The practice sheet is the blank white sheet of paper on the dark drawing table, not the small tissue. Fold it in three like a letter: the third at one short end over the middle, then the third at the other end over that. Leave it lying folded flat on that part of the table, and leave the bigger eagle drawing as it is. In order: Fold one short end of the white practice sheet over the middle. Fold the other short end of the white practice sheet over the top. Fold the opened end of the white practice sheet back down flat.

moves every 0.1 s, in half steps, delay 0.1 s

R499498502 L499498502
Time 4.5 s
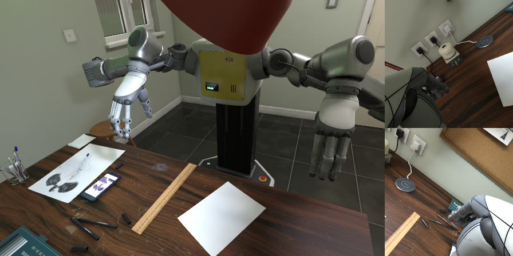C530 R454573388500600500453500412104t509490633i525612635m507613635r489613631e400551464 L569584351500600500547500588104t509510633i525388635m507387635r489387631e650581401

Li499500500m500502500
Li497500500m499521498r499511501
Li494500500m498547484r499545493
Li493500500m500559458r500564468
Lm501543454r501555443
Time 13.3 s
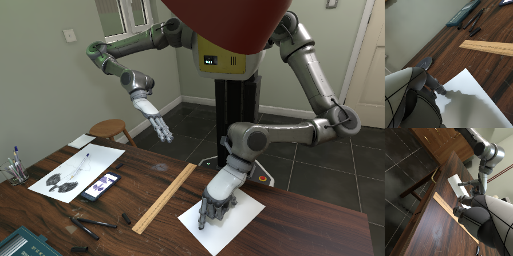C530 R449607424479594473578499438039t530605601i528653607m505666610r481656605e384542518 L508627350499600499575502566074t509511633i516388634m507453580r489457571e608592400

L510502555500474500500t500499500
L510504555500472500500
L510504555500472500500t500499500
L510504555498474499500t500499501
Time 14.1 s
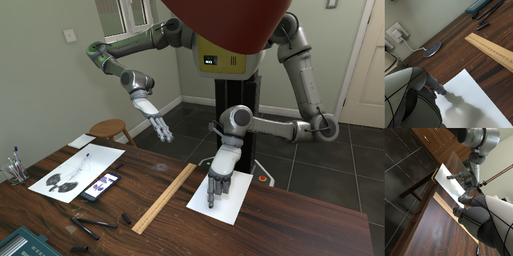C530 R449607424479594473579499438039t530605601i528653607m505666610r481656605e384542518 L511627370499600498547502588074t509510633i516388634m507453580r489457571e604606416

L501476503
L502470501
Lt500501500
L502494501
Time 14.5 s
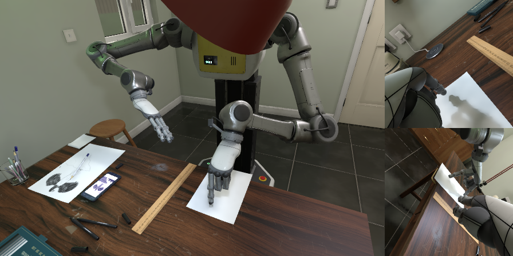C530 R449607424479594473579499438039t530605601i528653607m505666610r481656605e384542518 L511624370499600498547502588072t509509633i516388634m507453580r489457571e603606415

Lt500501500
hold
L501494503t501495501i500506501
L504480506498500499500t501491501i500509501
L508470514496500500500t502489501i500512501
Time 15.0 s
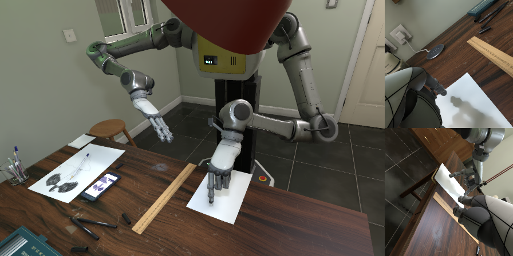C530 R449607424479594473578499438039t530605601i528653607m505666610r481656605e384542518 L511623371499600498547502588069t509507633i516391635m507453580r489457571e603606415

L514476524492500504500t502489500i500511500
R505500493502502501500 L519486535489500507500t502490500i500511500
R520512463504508501500 L523492541486500508500t502490500i500510500
R534524430506514502500 L525496543486500508500t502489500i500510500
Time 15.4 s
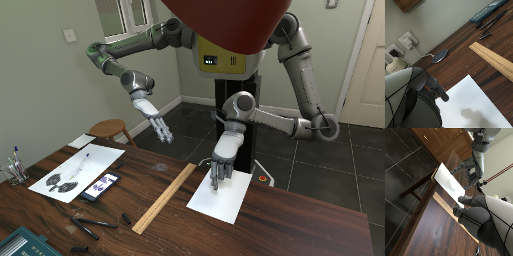C530 R450608423479594474578500437039t530605601i528653607m505666610r481656605e384543517 L514618376496600491547510588048t511494634i516406635m507453580r489457571e606607417

R541532413508518503500 L526500544486500508500t502489500i500511500e541508540
R541530411508518503500 L526498546486500508500t502490500i500505500
R543530413506518502500 L526498546486502508500t500498500i500505500
R544530416504518501500 L526498546486502508500t500499500i500503500
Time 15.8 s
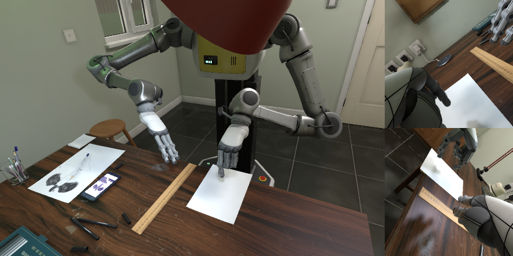C530 R457614408475595482570505429039t530605601i528653607m505666610r481656605e390554496 L518618383491598482546520586031t513482634i516416635m507453580r489457571e614609426

R544530422504516501500 L526500546484500509500t500499500
R542530432504512501500 L525504543481498510500
R540530449502508501500 L522514538473500516500t500499500i500503500e555496571
R538530465 L518526532463500520500t500495499i500507499m500500498r500499499e566492582
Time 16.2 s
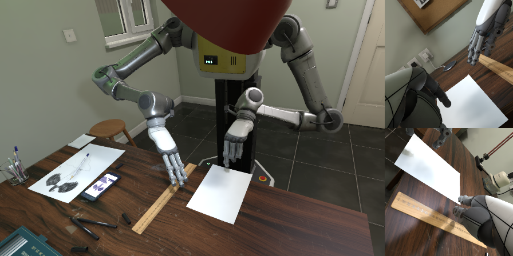C530 R466621390473596490561509421039t530605601i528653607m505666610r481656605e401563478 L523617393483593468544536583028t514480634i517419635m507453580r489457571e623611439

R539530476 L516540527454500526500t500501500i500501500m500499500r500499500e564488592
R536528483 L512544526454502526500t500499500i500498500e551488583
R522518491 L506534519471504515500m500500501r500500501e527490548
Le510496514
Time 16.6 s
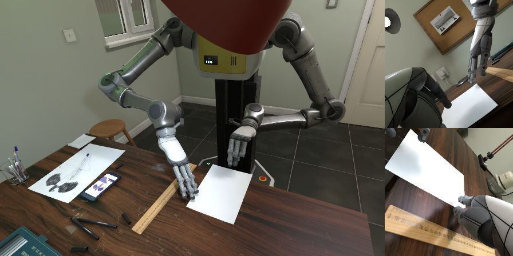C530 R474628385472596490560509421039t530605601i528653607m505666610r481656605e409569471 L526624397470576442536565567027t514479634i517420635m507453580r489456571e635609457

hold
hold
hold
hold
hold
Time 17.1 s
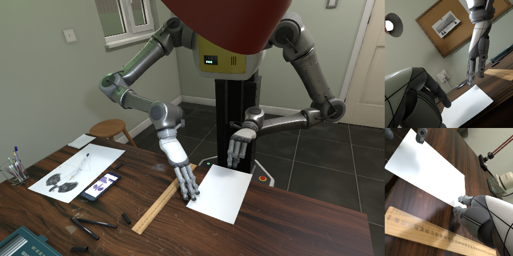C530 R474628385472596489560508421039t530605601i528653607m505666610r481656605e409570471 L526625397469574441535567565026t514479634i517420635m507453580r489456571e637608459

R499498502
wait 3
R499498497500498500500 L499502497t501496500i500503500
R498498493500496500500 L496508494499498502500t501495500i500505500
L493510491
L493508491500498500500t501496500i500505500
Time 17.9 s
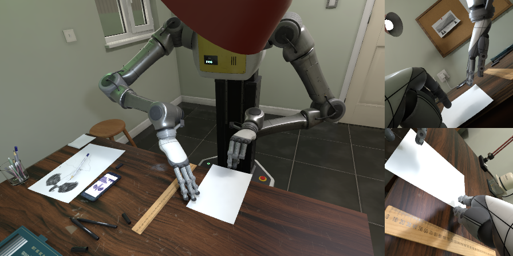C530 R474628384473596489562508422039t530605601i528653607m505666610r481656605e409569470 L525626397469574441535567566022t514476634i517422635m507453580r489456571e636608459

R501500503 L493508491i499505500
L493508491498498499500t500497500i499505500
R499500502 Lt501497500i500505500
R499500502 Lt500497500i500506500
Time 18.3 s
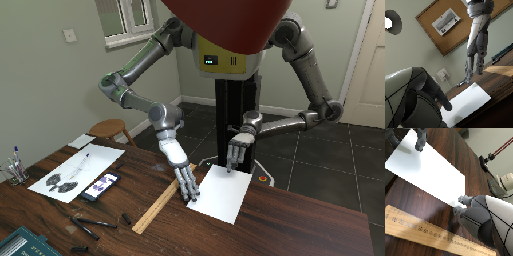C530 R474628384473596489562508422039t530605601i528653607m505666610r481656605e410569470 L524628394469574440534567566016t515472634i516427636m507453580r489456571e633610458

R499500502 Lt500497500i500506500
Lt500497500i500506500
R500500500 Lt501497500i501506500
Lt501496500i501506500
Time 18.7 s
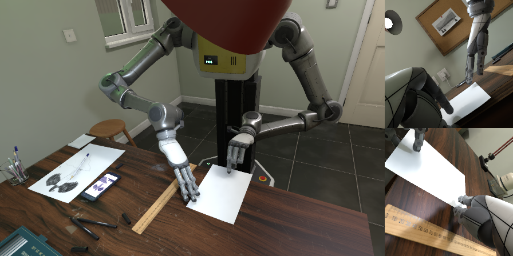C530 R474628384473596489562508422039t530605601i528653607m505666610r481656605e410569470 L523628394470574440534567566009t515469634i517434636m507453580r489456571e633610458

R501502503 Li501506500
Lt501496500i501506500
R501504503 Lt501496500i501506499
R499506502 Li501506499
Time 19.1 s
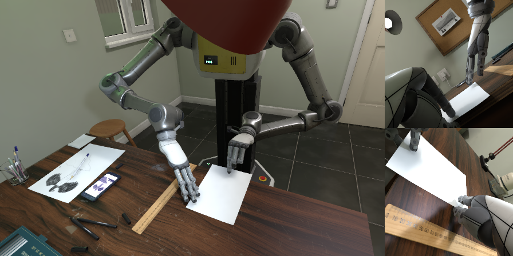C530 R474629384473596489562508422039t530605601i528653607m505666610r481656605e410570470 L523628394470574440534567566002t516465634i518441636m507453580r489456571e633610458

R499508502 Lt500496501i500505499
R501510503 L500494500503500499500t500496500
R501510503 L496476492515498493500t501495500i500503499e484504479
R500510500 L493460485531498486500t501493499e468510459
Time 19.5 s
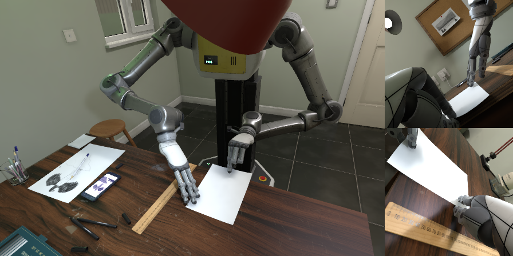C530 R474631384473596489562509422039t530605601i528653607m505666610r481656605e410571471 L523628394470574441534567566000t516461635i518446635m507453580r489456571e633610458

L489456483539500480500e454512438
R499504502i502501498 L488460485541500477500t501493500e442512425
Ri503502496 L489464483541500477500t501495499e430508417
L489468483541500477500t501490497i501509497m500500498r500500498e425504415
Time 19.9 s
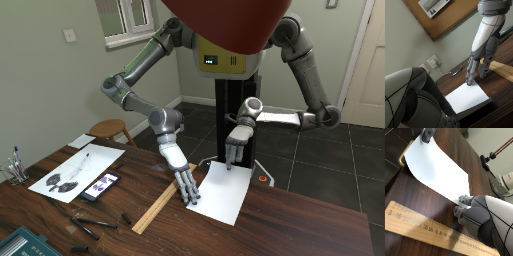C530 R474632383474596488562507422040t530605601i527655605m505666610r481656605e410572471 L522621391480590461540544581000t517459635i518444636m507453580r489456571e625612446

Ri503502496 L488472481541500477500t502486495i503515495m500500496r500500497e419498413
Ri503502495 L486474480542500477500t502485495r500500497e416494416
Ri503503494 L489476479542500477500t502485495m500500497r500500497e416488420
Ri504504493m500499501 L489478479540500478500t502485495m500500497r500500497e418484427
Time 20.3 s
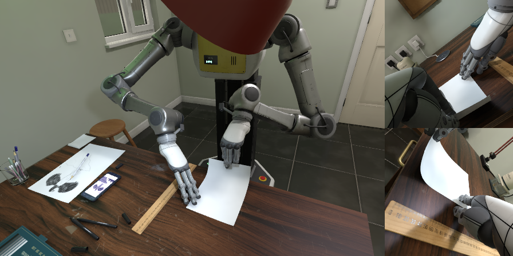C530 R474632383474596488562507422040t530605601i528656604m505666610r481656605e410572471 L520616388495599490545511589000t517458635i519445636m507453577r489456569e610611429

Ri504504492 L487482478540500478500t502485495m500500497r500500497e420480434
Ri503504491m500498501 L485484477540500478500t502485495m500500497r500499497e450452411
Ri500503494m500498502 L486488476540500478500t501485495m500500497r500499497e485418384
Ri498499502 L490492475540498478500t501485495m500500497r500499497e499404382
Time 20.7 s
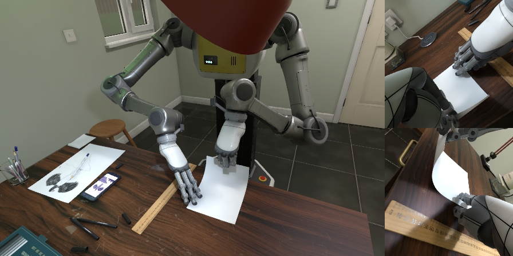C530 R474632384473596488562508422042t530605601i532659599m504667609r481656605e410572471 L518613384510597520545477587000t517458635i520445636m507453573r489456565e596606413

Ri497495508m500497503 L492494476542498479500t501485495m500500497r500499497e491412403
Rm501497503 L490496475542498479500t501485495m500499497e481424425
L486498474542498479500t502485495r500499498e471432440
L485502471541498481500t502485495r500499499e463438450
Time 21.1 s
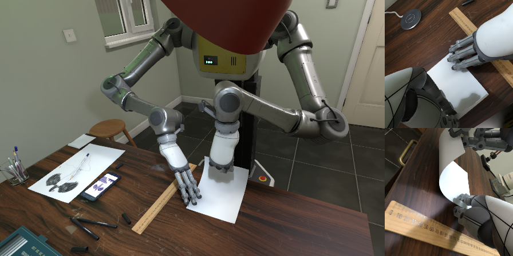C530 R474632384473596488562507422040t530605601i529656603m504665610r481656605e410572471 L516611380526584548538446575000t517459635i520445636m507453569r489454561e594588393

Ri500499500 L485508471539500482500t501485495m500499499e463438455
Ri500500499 L485512471533500485500t501485495e463438456
Rm501500501 L486518469523498489500t502485495e467448467
Ri501500499 L486528469510498495500t501485495e474462478
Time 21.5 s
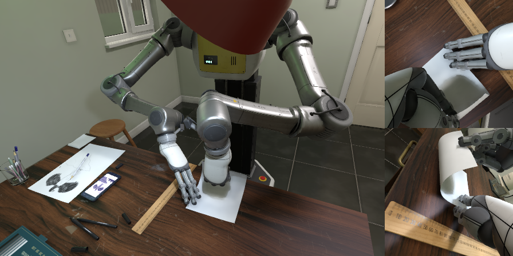C530 R474632383474596488562507422039t530605601i529655605m504664611r481656605e410572471 L514612375536563569529422556000t517459635i520445636m507451568r489454560e586575383

Ri501500498m502500500 L487536476497498501500t501485495e488472485
Ri501499498 L493538485490498505500t501485495e501484492
Ri501500497 L498526493t502485495e505494498
Ri501501495m501500500 L501510498t501485495e503498499
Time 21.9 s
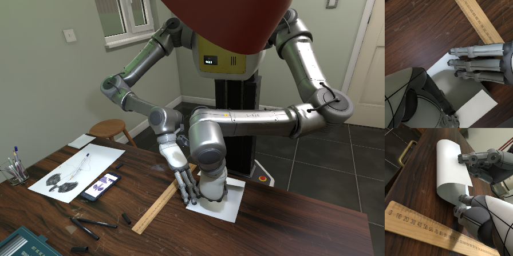C530 R474632383474596488562507422040t530605601i529656604m505665610r481656605e410572471 L511619370537560571527420553000t517459635i520445636m507451568r489454560e583568379

Ri500501497m501499501 Lt501485495
Ri500502500m501499502 Lt501485495
Ri500502500 Lt501486495
Ri500500502 Lt502485495
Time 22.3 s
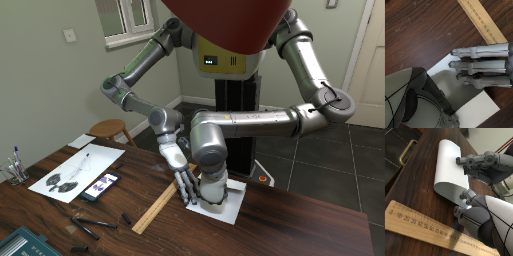C530 R474632384473596488562508422041t530605601i529657600m505666609r481656605e410572471 L511620369536561570527421555000t517459635i520445636m507451568r489454560e584568379

Ri499497504 L499500502t502485495
L499500504t502485495
Rm501498503 Lt502485495
Lt502485495
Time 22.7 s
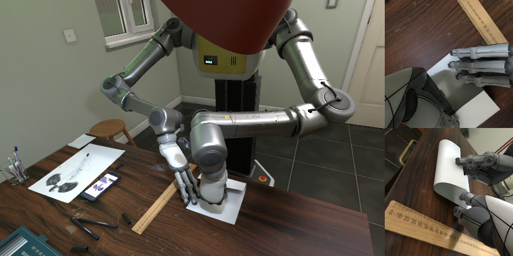C530 R474632384473596488562507422041t530605601i529656603m505667609r481656605e410572471 L511621369536562570527421555000t517459635i520445636m507451568r489454560e584568379

Ri500498502m501497503 Lt502485495
Lt502485495
Rm501498502 L503502499497498501500t502485495e503496499
Ri500499502 L503510497492492504500t502485495e515488495
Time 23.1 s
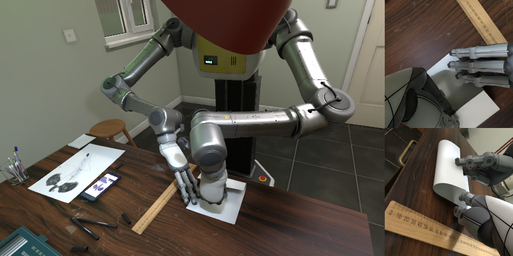C530 R474632384473596488562507422040t530605601i529655604m505666610r481656605e410572471 L511621369536562570527421555000t517459635i520445636m507451568r489454560e584568379

Rm501498502 L503516497490488505500t502485495e519488494
L503518499489490507500t502485495
L500518500489496507500t502485495
Ri501498502 L501520503490498505500t502485495
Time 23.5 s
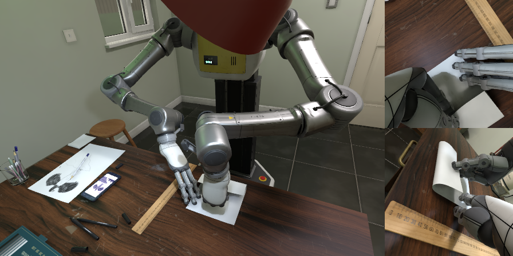C530 R474632384474596488562507422040t530605601i528656604m505666610r481656605e410572471 L511624369529567568526426562000t517459635i520445636m507451568r489454560e588567378

R499498502 L501516503t502485495
R497492501 L501508503497500501500t502485495
R492488504e494482493 Lt502484495
R485490507m501500500 Lt502484495
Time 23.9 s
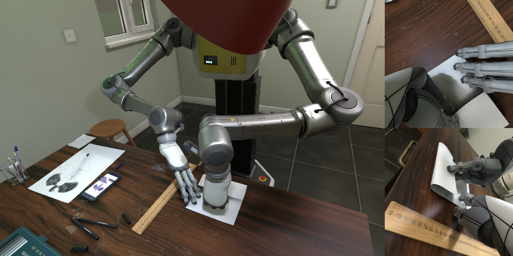C530 R474631384473596488562508422039t530605601i529654605m505665611r481656605e410572471 L511627368527571565527429565000t517460635i520447635m507451568r489454560e590568379

R474492512i500501499m499501499 Lt502484495
R468498518 Lt502484495
R461498520m499501499 Lt502484495i500512495
R456496520 Lt502484495
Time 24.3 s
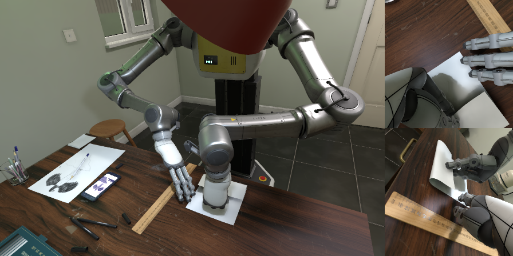C530 R469630386473596489562508422039t530605601i529654605m505665611r481656605e406569474 L511627368527571565528429565000t517460635i520447635m507451568r489454560e590568379

R468480529498494499500 Lt502483495
R496456545494482500500 Lt502483495
R517436557492472499500 Lt502483495
R522432561492470499500 Lt502483494
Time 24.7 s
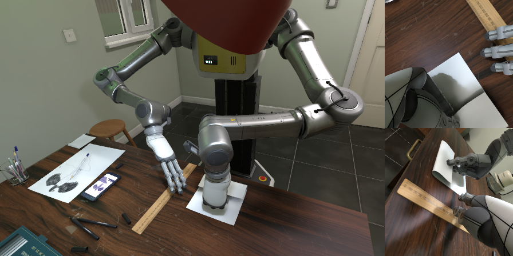C530 R463626392474595485566506426039t530605601i529655605m505665611r481656605e400564481 L510627368527571565528429565000t517461636i518448635m507451568r489454560e590568379

R522432561492470497500 Lt502483494
R524432562492470497500 Lt502483494
R518448549494478498500 Lt502483495
R510474525498488499500 Lt502483495
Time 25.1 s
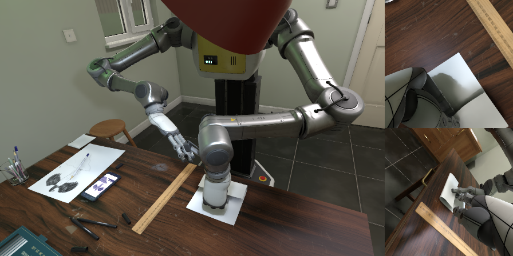C530 R468612404480594473581501442039t530605601i529655605m505665611r481656605e392555490 L510627368527571565528429565000t517461635i518448635m507451568r489454560e590568379

Lt502483495
Lt502483495
Lt502483495
Lt502483495
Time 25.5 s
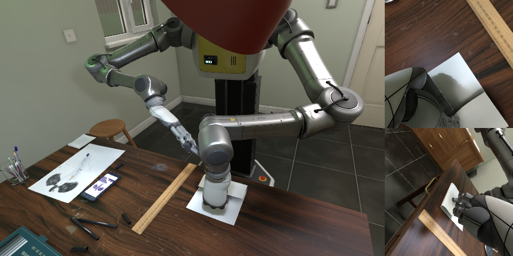C530 R469608407481594471584500446039t530605601i529655605m505665610r481656605e391552491 L511627368527571565528429565000t517461636i518448635m507451568r489454560e590568379

Ri499500500 Lt502483495
Rt497490510i497495506m500493507r500498502 Lt502483495
Rt491460529i493482517m499455525r501478517 Lt502483495
Rt484423535i490471523m500403511r504422521 Lt502483494
Rt482401522i490464522m502396470r507394484 Lt502483494
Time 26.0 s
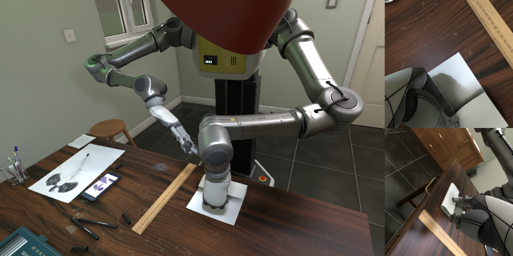C530 R469608407481594471584500446042t525583620i524644616m504639630r481644616e391552491 L511627369527571565528429565000t517461636i518447635m507451568r489454560e590568379

Ri494473514m503429449r507416452 Lt502483494
Rr504463446 Lt502483495
Rt497482496 Lt502482495
Rt499491498m500499494 Lt502482495
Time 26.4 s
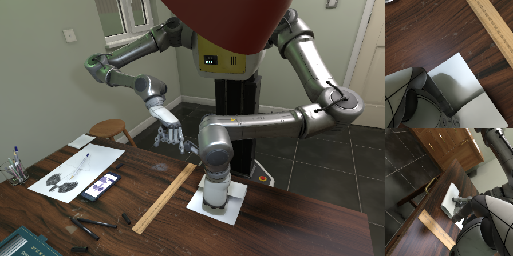C530 R469608407481594471584500446067t510497635i517613634m507547586r489544576e391552491 L511627368527571565528429565000t517461636i518448635m507451568r489454560e590568379

R507500498m500500495 Lt502483495
R540506485496500500500e518524468 Lt502483494
R573512469490498503500 Lt502483494
R591514461488496504500 Lt502483494
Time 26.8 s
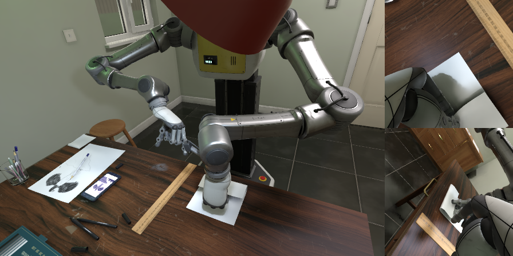C530 R474609405481593469584499446073t509490633i516612634m507547580r489543572e392554489 L511627369528571565527429565000t517461636i518447635m507451568r489454560e590568379

R594512460488496504500 Lt502483495
R595512461489496502500 Lt502483495
R595514461487494501500 Lt502483495
R592516459486494503500 Lt502483495
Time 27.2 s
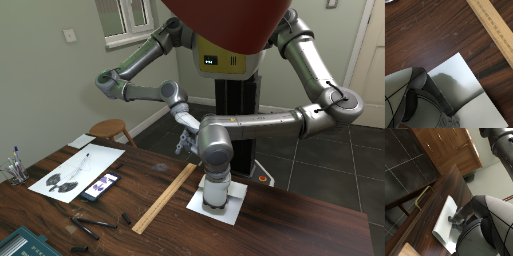C530 R494612396480590462586497449073t509490633i516612634m507547580r489543572e405567474 L511627368528571565528429565000t517461636i518448635m507451568r489454560e590569379

R587518455488496504500 Lt502483495
R577522447491498501500 Lt502483495
R565526445494498500500 Lt502483494
R545532453e550516467 Lt502483494
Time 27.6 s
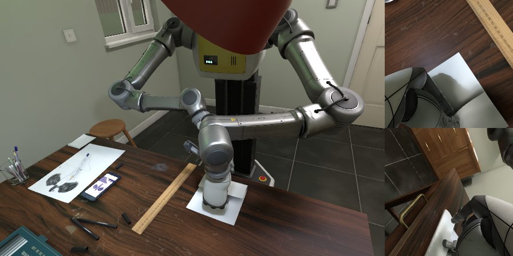C530 R509616387480587456587495451073t509490633i516612634m507547580r489543572e421576463 L511627368527571565528429565000t517461636i518447635m507451568r489454560e590569379

R526536465 Lt502483495
R509534480 Lt502482495
R500528494 Lt502482495
R498524499 Lt502483495
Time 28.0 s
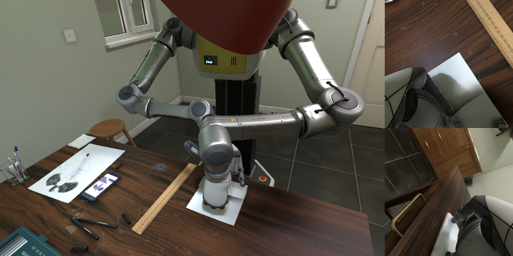C530 R516624379480587454587495452073t509490633i516612634m507547580r489543572e429579458 L511627368527571565528429565000t517461636i518447635m507451568r489454560e590569379

R499520502 Lt502483494
Lt502483494
Lt502483494
R499488502i500501500 Lt502483495
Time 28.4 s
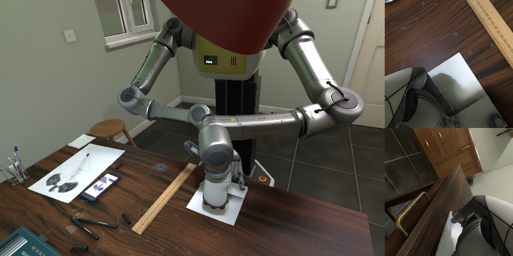C530 R516627379480587454587495452073t509490633i516612634m507547580r489543572e430582459 L511627368527571565528429565000t517461636i518448635m507451568r489454560e590569379

R504480500 Lt502483495
R529482491 Lt502483495
R553490483 Lt502483495
R566494477 Lt502483495
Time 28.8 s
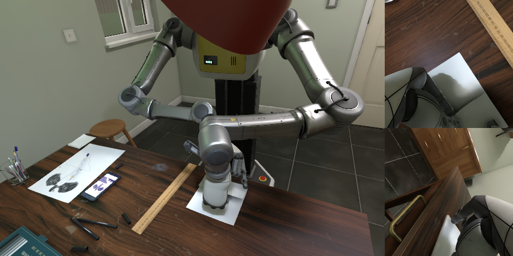C530 R520625377480587454587494452073t509490633i516611635m507547580r489543572e432581457 L511627368527571565528429565000t517461636i518447635m507451568r489454560e590569379

R563496479 Lt502483495
R540508489 Lt502483494
R513520499 Lt502483494
R499516502 Lt502483494
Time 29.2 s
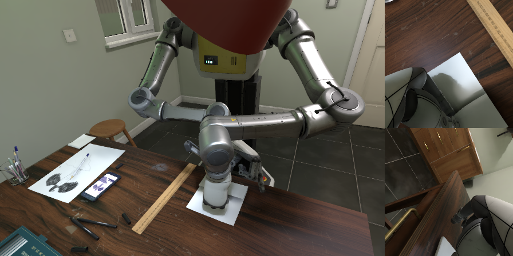C530 R530626373480587454587495452073t509490633i516611635m507547580r489543572e443582452 L511627368527571565528429565000t517461636i518448635m507451568r489454560e589569379

Lt502483495
Lt502482495
Lt502482495
L501500503t502483495
Lt502483494
L501500503498500499500t502483495
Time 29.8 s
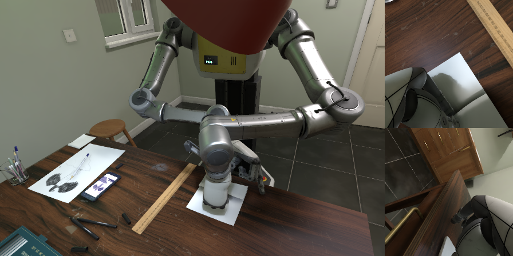C530 R530627373480587454588495452073t509490633i516611635m507547580r489543572e443583452 L511627368527571565528429565000t517460636i518447635m507451568r489454560e590569379

L501496503495500502500t501488496i501505498m500501503r500501502
Rt500501500 L501490503492500504500t500497498i499494501m500502508r500501506
L501488503490500503500t500504499i498485502m500501508r500503510
L500486504490500503500t499505499i498487500m500500507
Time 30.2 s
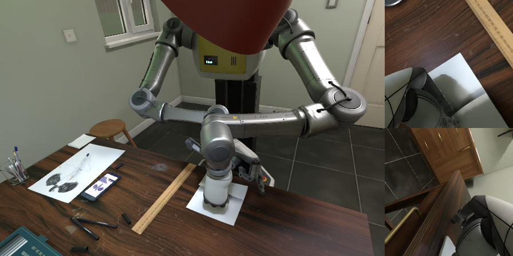C530 R530627373480587454588495452073t509490633i516611635m507547580r489543572e443583452 L511626368526574562529432568000t517460635i518444635m507453573r489455564e591569380

L500488504490500503500t499507500i499489500m500500506r500501505
L500490504492500504500t499503500i499492499m500501504
Li500498500m500500502
L499494502497500501500i500501500
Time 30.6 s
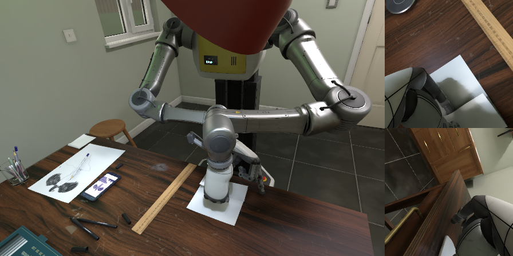C530 R530627373480587454587495452073t509490633i516611635m507547580r489543572e443583452 L511625369524578558530438572007t516466634i517432635m507453580r489456571e594568380

hold
L497496501497500501500
Rt500501500 L496496494i500501500
L491498484
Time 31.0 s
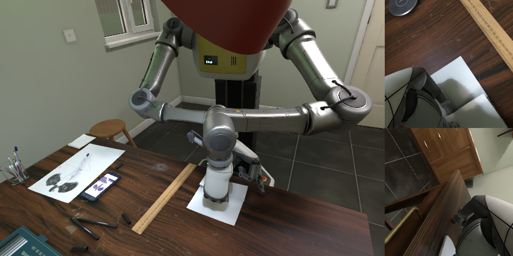C530 R530627373480587454587495452073t509490633i516611635m507547580r489543572e443583452 L511624368524579556531439573007t516466635i517433635m507453580r489456571e594568380

Rt500502500 L489498479
Rt500503500 L486496480
Rt501504501 L486490480
R499496502 L487482478
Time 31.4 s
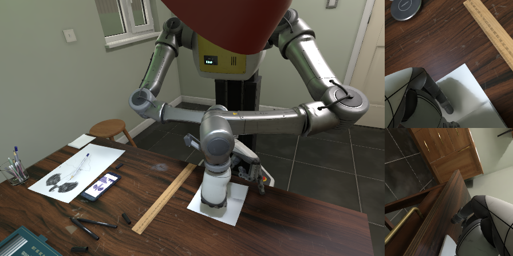C530 R530627373480587454587495452071t509492633i516611635m507547580r489543572e443583452 L508624363524579557531439573006t516466635i517433635m507453580r489456571e591567379

R499484502 L487470478
R499474502t500501500 L487464478
R499478502t500498500 L491474488
Rt499496500
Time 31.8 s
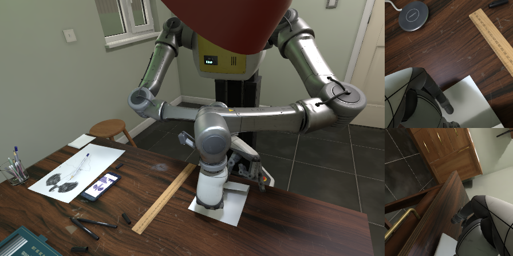C530 R530624373480586454587495452068t509494633i516611635m507547580r489543572e443582452 L506618358524579557531439573006t516466635i517434635m507453580r489456571e587564377

hold
Rt500498500
L499498502
R504490512e497492497 L499494504497510503500t499504500i499496500
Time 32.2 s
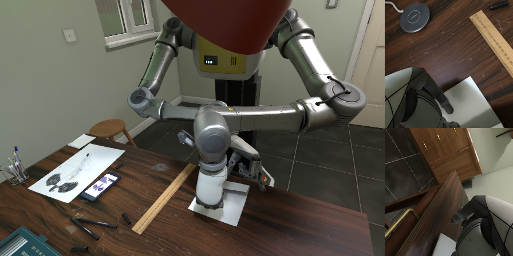C530 R530624373480587454587495452073t509490633i516611635m507547580r489543572e442581451 L506618358524579556531439573006t516466635i517434635m507453580r489456571e587563377

R511476528 L498486506490528509500t499507500i499493500
R510470536 L499482508487538512500t498510500i499490500
R506472536 L498480510486542514500t498511499i500489500
R491480535 L498482510486542514500t498511499i500488500
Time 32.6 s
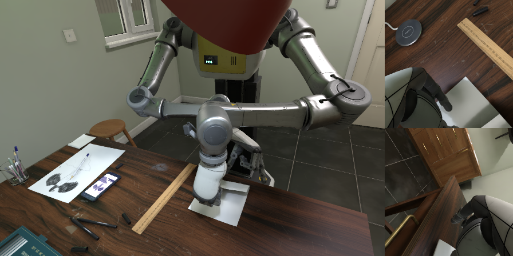C530 R532620378480586454587494452073t509490633i516611635m507547580r489543572e442580451 L506616359528583548546445570016t515472635i516427635m507453580r489456571e590562377

R477490534 L498482510486542514500t498511500i500488500
R467496533 L498484510486542514500t498511500i500489500
R460498532 L500482511486542514500t498511500i500489500
R460500534 L502484511489540513500t498511500i500489500
